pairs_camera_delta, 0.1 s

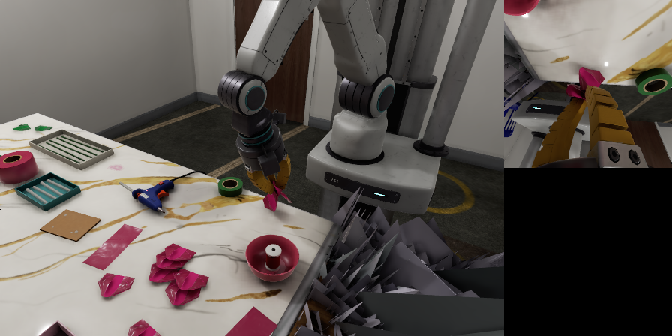R 50 40 691, 27 68 68, -93 0 37, 3. Camera 466, 0 -85 -53

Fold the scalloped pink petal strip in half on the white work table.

position x=+2 y=-2 z=+2 rotation rx=+2.9 ry=-2.7 rz=-15.9 grip=-1
